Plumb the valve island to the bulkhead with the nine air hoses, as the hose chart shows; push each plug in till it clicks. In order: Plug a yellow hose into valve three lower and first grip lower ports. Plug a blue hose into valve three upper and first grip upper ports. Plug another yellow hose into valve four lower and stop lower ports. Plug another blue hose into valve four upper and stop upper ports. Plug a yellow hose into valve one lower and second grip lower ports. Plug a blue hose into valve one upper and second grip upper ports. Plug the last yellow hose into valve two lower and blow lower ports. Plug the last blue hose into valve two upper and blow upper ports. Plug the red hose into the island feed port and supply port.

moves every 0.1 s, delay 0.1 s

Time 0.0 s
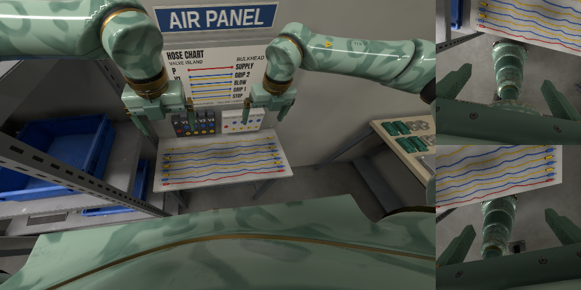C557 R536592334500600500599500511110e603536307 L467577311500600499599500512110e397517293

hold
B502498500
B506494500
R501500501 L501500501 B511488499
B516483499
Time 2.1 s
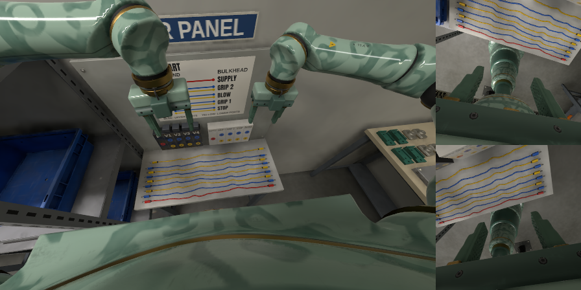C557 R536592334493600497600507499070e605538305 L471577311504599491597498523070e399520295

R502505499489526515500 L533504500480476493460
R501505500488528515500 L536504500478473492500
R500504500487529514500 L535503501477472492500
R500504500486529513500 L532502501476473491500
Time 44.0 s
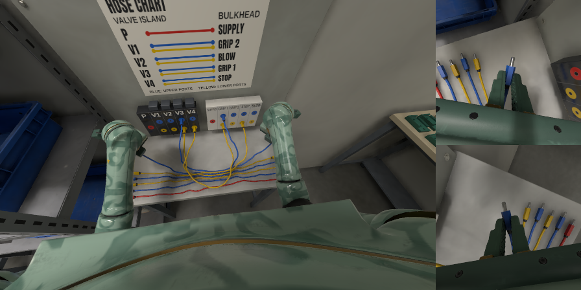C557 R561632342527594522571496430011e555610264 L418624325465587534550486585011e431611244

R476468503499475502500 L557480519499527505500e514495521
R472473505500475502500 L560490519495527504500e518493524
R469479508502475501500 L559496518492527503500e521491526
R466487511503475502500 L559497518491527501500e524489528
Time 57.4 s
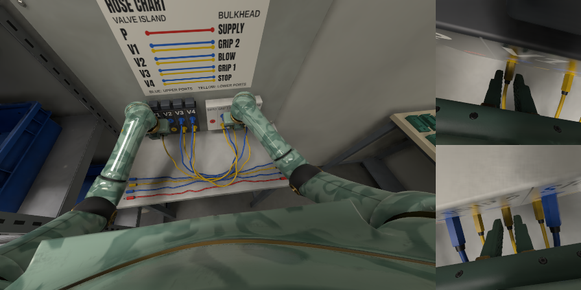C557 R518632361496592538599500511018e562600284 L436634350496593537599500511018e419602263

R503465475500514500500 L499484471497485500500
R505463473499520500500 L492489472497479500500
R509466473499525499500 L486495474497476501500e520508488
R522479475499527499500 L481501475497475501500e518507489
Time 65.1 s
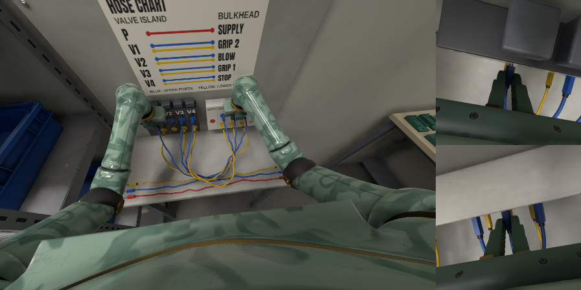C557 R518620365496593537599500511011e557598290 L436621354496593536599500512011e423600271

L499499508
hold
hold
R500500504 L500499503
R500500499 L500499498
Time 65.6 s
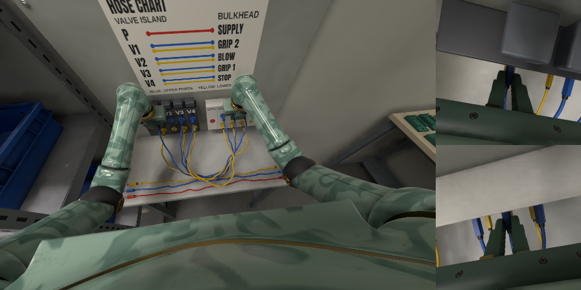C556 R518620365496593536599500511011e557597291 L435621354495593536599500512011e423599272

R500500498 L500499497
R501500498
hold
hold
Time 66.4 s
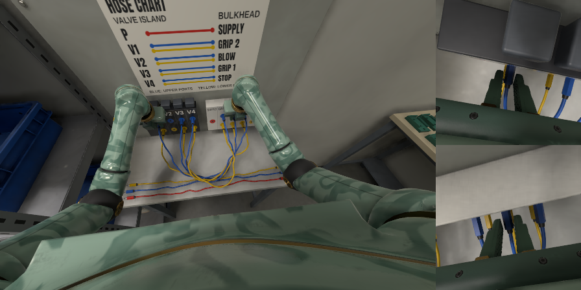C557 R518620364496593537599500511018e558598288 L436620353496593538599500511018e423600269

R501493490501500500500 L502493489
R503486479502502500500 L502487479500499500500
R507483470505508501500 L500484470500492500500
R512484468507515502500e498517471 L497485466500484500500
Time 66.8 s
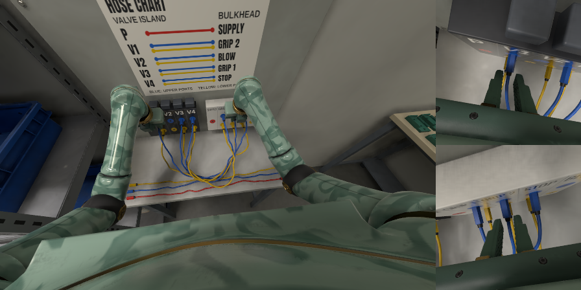C557 R519616357497592540600500509018e557600285 L436617346495592538599500513018e425602266

R522492471508521502500e503517469 L491492467500478500500
R530501476508525503500e509516467 L484501468499474500500e523511481
R534507478506526504500e511513467 L480508470499473500500
R535509479505526505500 L479512471499473501500
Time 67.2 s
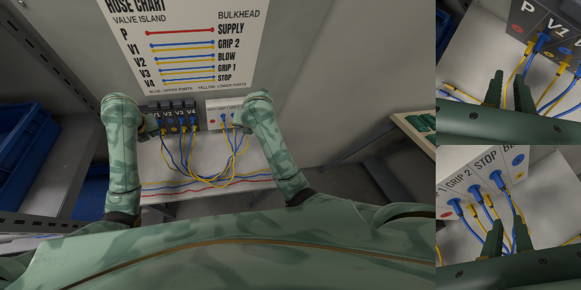C557 R529613345507586550597506477018e559608271 L431614332484593534589499546018e435607258

R536511479503527505500 L480516472499473501500
R536513479501527504500 L481520474499473500500
R534517480498527504500 L482523476500473500500
R532522481496527504500e491504479 L483524477500474501500e500505480
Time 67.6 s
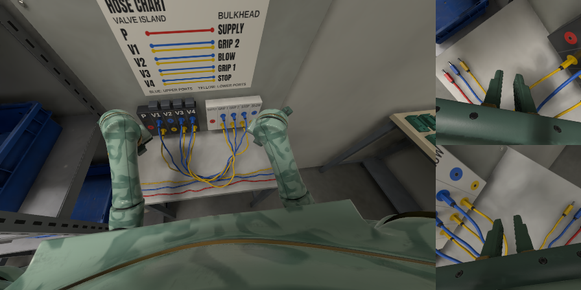C557 R545619336520585548579514441018e561612257 L423622321472593524563499578018e439610248

R529526482494527503500e489502485 L484525477499474500500e500504483
R527529483492526502500e484501490 L485526478499474500500
R525529485491526501500e482500495 L485526479500474500500
R524529485490525501500e483499500 L485525479500474500500
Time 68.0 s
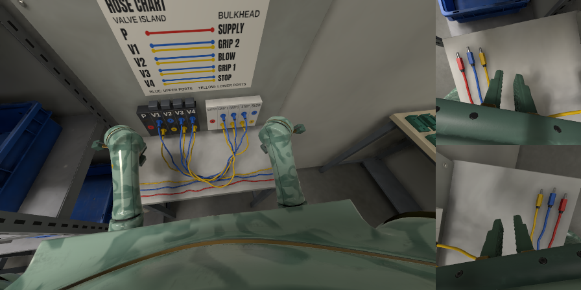C557 R557631329532591528549510413018e556613250 L415634311464593510527500596018e440612240

R522527486492523500500 L486523480500476500500
R520525487494521499500e496499501 L488521482500479500500
R518521488497516500500e505500498 L489519484500485500500
R515517491499510500500 L490516487500491500500
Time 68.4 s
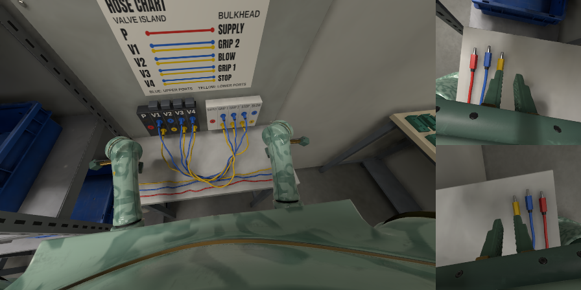C557 R567643323537593506517500401018e551613250 L409644302463593497493500600018e442613236

R509510494 L494509491500496501500
R503503498
L500500500500500500500
hold
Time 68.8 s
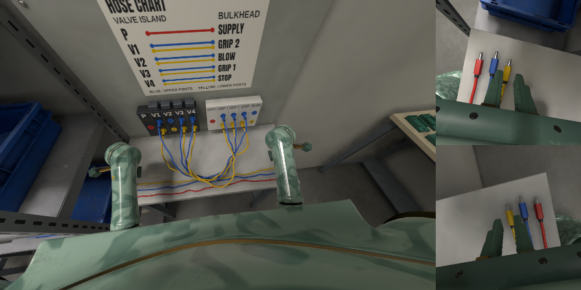C557 R570647321537593504511500401018e554613248 L407647300462593495487500599018e440613233

R500501500 L500501500
R500509500500499500500 L501509500
R500518499500497500500 L501517500500501500500
R500519499 L500518500
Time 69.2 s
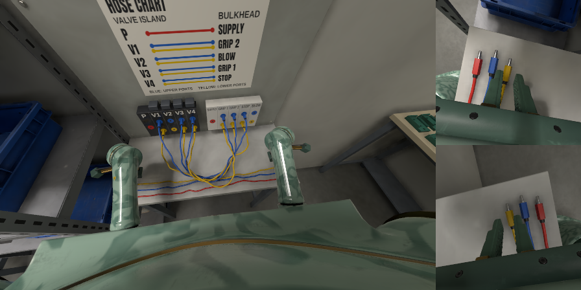C557 R570650321537593504512500401018e555613248 L407651300463593495487500599018e440613233

R500515500 L500516500
R499512500e510500499 L501512500
R500509500 L500509500
L500504500
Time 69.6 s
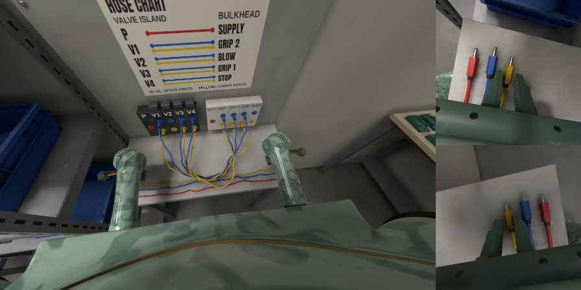C557 R570656321537593505513500401018e560613246 L407657300463593495487500599018e437613231

hold
hold
R500501500500499500482 L500501500500500500482
hold
R499501499500500500500
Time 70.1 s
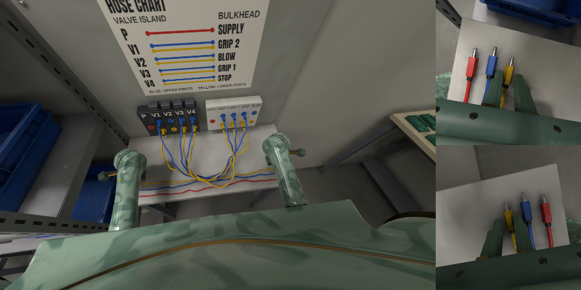C557 R570657321537593505514500401018e561613247 L407657300462593495487500599011e436613231

hold
hold
hold
R499489500499499500500 L501489501500501500500e502500502
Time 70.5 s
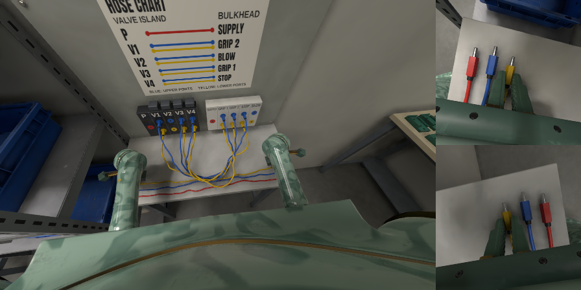C557 R570657321537593506514500401011e561613246 L407657300462593495487500599011e436613231

R497477501499497500500 L502476503500503500500e507500505
R494472506498489500500 L506467511499510499500e509499512
R492473509497481500500 L510463518497519499500e508499519
R489475513497476500500 L513461524496524500500e507498523
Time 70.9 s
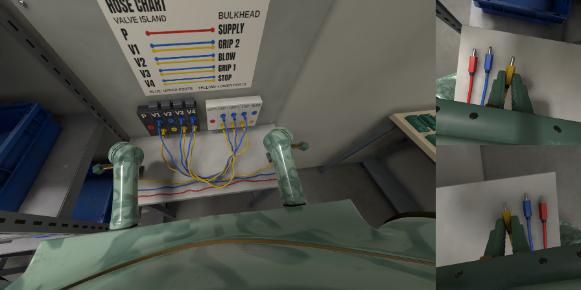C557 R568647323536593508526498403011e558613248 L409646303463593499499501600011e438613234

R488477514498473501500 L516461526497526499500e508496525
R486478515498473501500 L518462526497527498500e509495526
R484479515498473502500 L519463526498528499500e511493528
R484480515498472502500 L523466527499528499500e513492527
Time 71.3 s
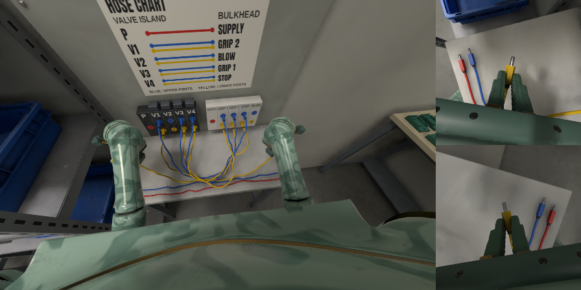C557 R562637329530594518562495422011e560613252 L417629315466594509539505592011e442611244

R484481516499472502500 L528470528499527498500e510492525
R483482517500473502500 L533477528500527498500
R483483518500473502500 L537483527502528498500
R483485519501472502500 L539487526503528498500
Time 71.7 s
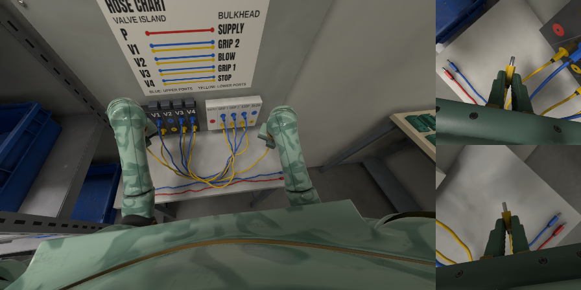C557 R555629336518595527589496455011e563611258 L430617327475594522574504567011e447608256

R483487520502472503500e521492520 L539493526503528499500e483495515
R483490522502473503500e523490522 L536505527503528499500e463496513
R484495524502474502500e520489521 L528519526503526498500
R484508528503481501500 L514533521503521498500
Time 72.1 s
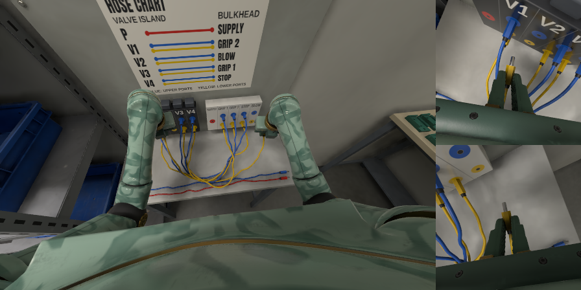C557 R547624346502594534600499496011e570608268 L447617339488593533595502530011e439605262

R487521530504489501500 L502541516502515498500
R493525524 L498538512502508499500
R498523516502499501500 L498529508
R500513508 L499516504
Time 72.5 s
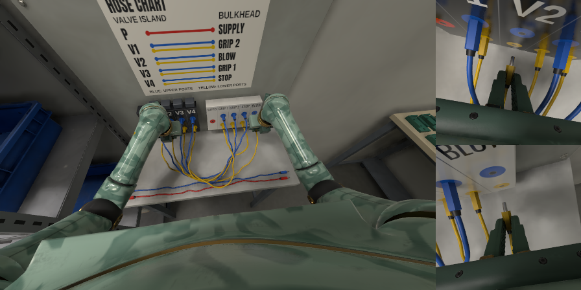C557 R543632357496593536599500512011e575604274 L449633346495593537599501511011e423603263

hold
hold
hold
R499501506 L499500505
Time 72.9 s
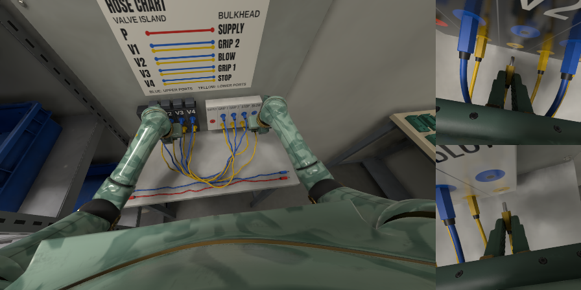C557 R543634358496593537599500512011e575604275 L449635347496592538599500511011e422603263

R499500513 L498500510
R498500515 L498500513
R498500512 L498499511
R499499506 L499499506
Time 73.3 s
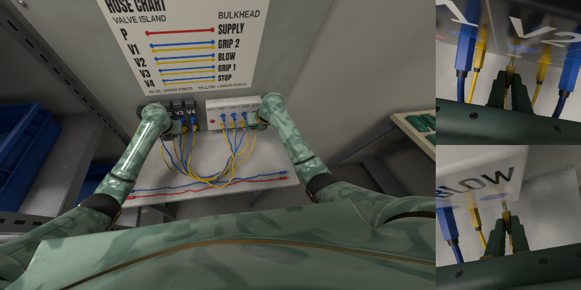C557 R542635363496593537599500511011e574602278 L448636351495593538599500512011e422602265

hold
hold
hold
R499500506 L499499506500500500500
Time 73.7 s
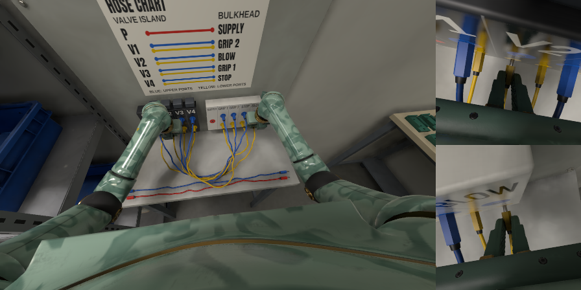C557 R542635364496593537599500511011e573602280 L448636352496593538599500511011e422601267

R499500511 L499499511
R499500512 L498499513
R498500513 L498500513
R499500511 L499500511
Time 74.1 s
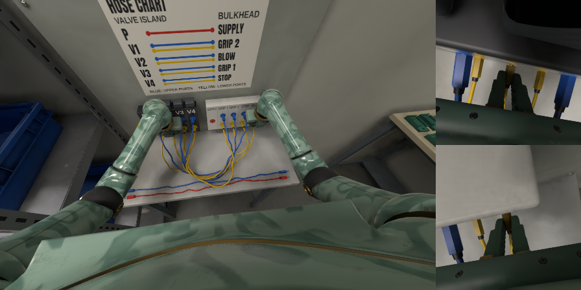C557 R542635368496593536599500512011e572600283 L447636355496593536599500511011e423600271

hold
hold
R500500504 L500500503
R500500499 L500500498
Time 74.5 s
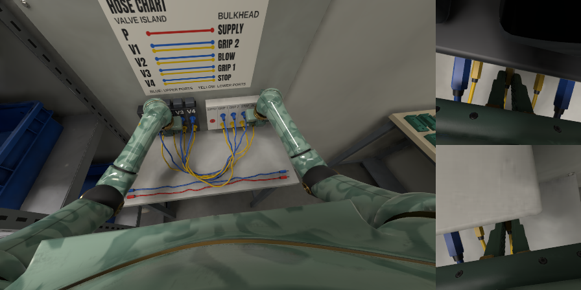C556 R542635368496593536599500512011e572600285 L447636356496593536599500512011e424599272

R500500498 L500499497
R500500498
L500499498
hold
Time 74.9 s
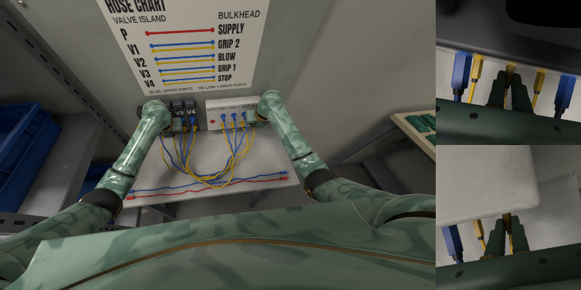C557 R542635366496593537599500511011e573601281 L448636354496593538599500511011e423600268

R500500499500500500514 L500499498500500500514
R500500500500500500507 L500499499500500500507
R500499501 L500499500
hold
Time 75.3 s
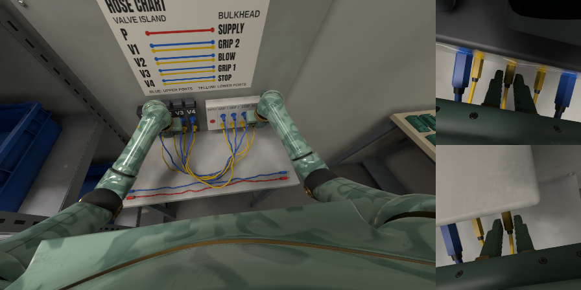C557 R542635367496593537599500511018e573601281 L447635354496593538599500511018e423600268

R500498499 L500499499
R501493489 L501491492
R503487479499502500500 L501480484501499500500
R505484473498508500500 L503470477502492500500
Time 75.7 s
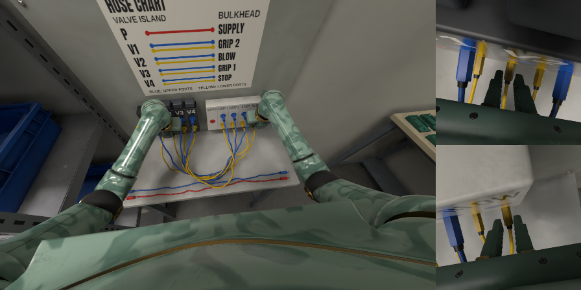C557 R542633363496593537599500511018e573601280 L448633352496593538599500512018e423601267

R507485470497515499500 L503465473502484500500
R512492471496522499500 L501463471502479500500
R516500473497526498500 L495466469503475500500
R519505475497526498500 L481482468503472500500e532510480
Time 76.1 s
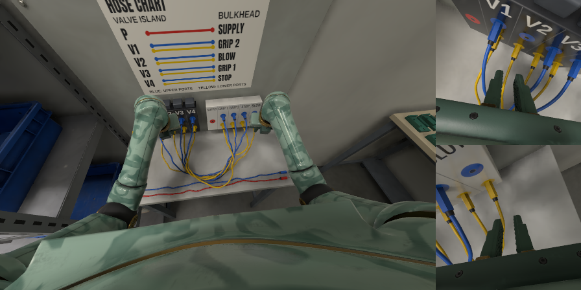C557 R546628351505594533599500485018e569606273 L448617340487591539593498536018e433605262

R520508476498526498500 L468499467501472499500e515510475
R519510476498527497500 L462509468500473499500e506509474
R519510476499527497500 L462514469500473499500
R519511476500527498500e489506480 L464519468500472499500
